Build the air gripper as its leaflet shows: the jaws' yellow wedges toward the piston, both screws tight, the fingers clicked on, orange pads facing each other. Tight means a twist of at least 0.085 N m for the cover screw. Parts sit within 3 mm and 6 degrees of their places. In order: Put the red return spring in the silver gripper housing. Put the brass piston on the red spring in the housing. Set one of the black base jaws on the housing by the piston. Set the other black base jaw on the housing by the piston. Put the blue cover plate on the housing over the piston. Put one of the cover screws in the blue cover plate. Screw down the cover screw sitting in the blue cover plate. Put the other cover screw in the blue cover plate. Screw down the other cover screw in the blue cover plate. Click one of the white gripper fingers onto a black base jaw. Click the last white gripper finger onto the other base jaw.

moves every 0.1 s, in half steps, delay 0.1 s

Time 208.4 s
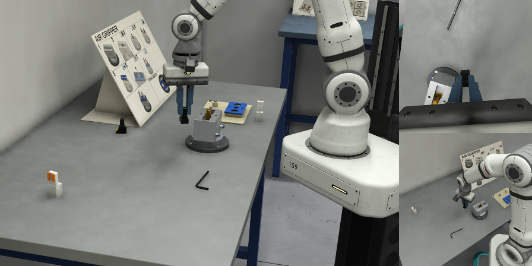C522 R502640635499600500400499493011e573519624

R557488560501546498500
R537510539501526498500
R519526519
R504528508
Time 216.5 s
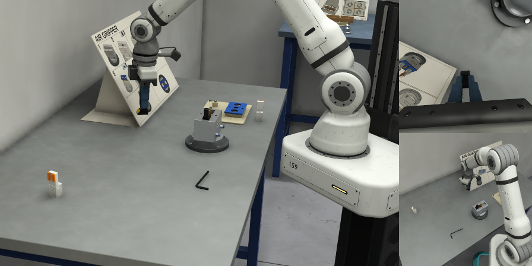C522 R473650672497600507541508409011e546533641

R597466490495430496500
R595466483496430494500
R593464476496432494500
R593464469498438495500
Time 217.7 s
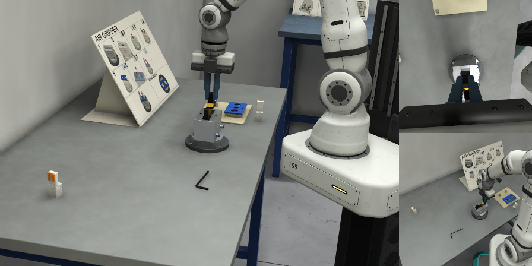C522 R516642661501600500598499478011e575519631

R500504500
hold
hold
hold
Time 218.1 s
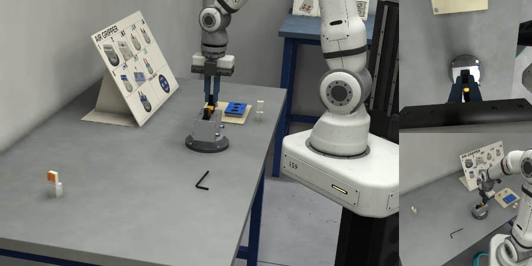C522 R516643661500600500598500478011e575519631

R500500500
R499502502501500503500
R499504502501500504500
R500508500
R500510500
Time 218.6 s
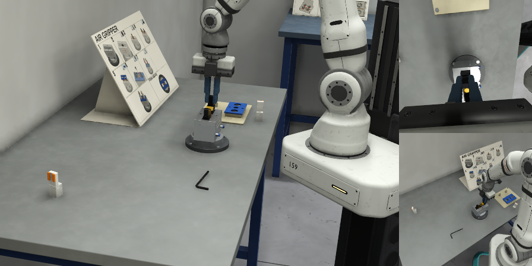C522 R516644661498600500598502478011e575519631

R500510500
R500500500
hold
hold
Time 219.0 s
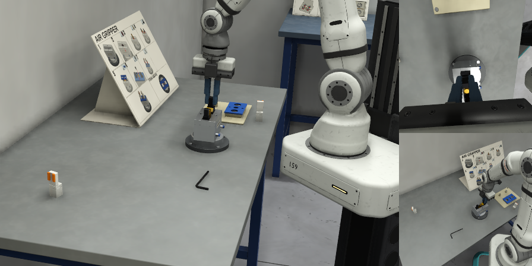C522 R516644661498600500598502478011e575519631

hold
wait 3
R500500500501500498500
R501500498499500496500
R503502499
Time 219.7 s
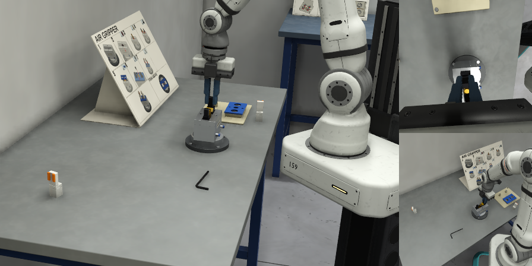C522 R516644661500600500598500478011e574519631

hold
hold
R500500500
R497500501
hold
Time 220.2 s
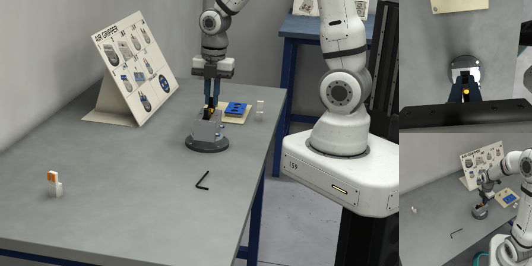C522 R516645661500600500598500478011e573519632

R500500500
R500502500
R501504498
R501506498
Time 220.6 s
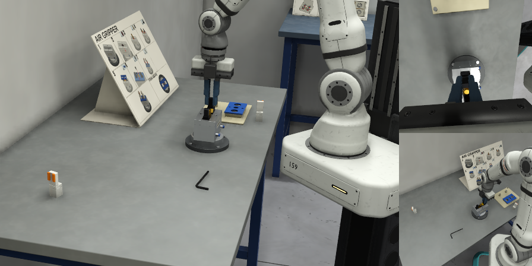C522 R516645661500600500598500478011e573519632

R500506500
R500506500
R500508500
R500508500500500500515
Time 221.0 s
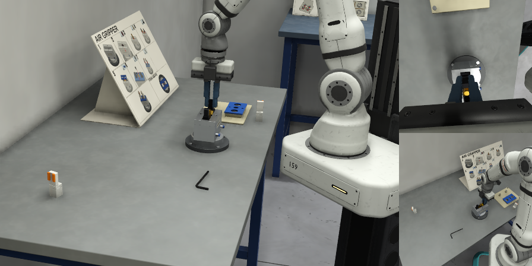C522 R516647661500600500598500478011e572520632

R499504502500500500509
hold
hold
hold
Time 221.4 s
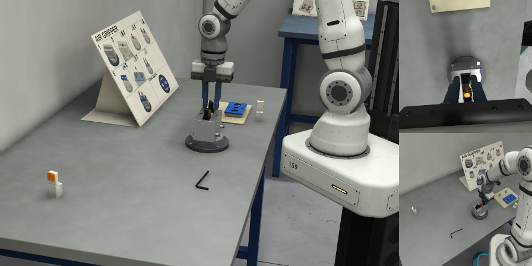C522 R516648661500600500598500478020e571520633

hold
R500488500
R500476500
R501474498
R503476503500500500540
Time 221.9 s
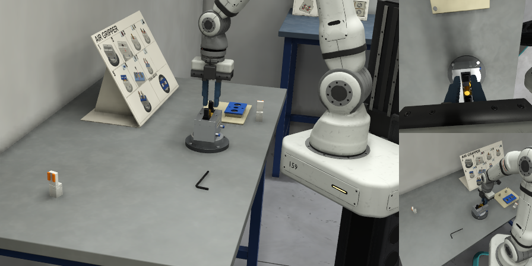C522 R516644661500600500598500478020e574519631

R510474525500500500540
R519472553500500500540
R530490585500500500540
R539516605501500498540
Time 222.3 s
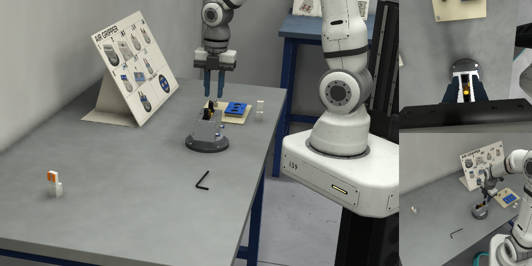C522 R519639669500600500598500478034e577519633

R542530615501500498537
R544534615
R545534613
R544532609
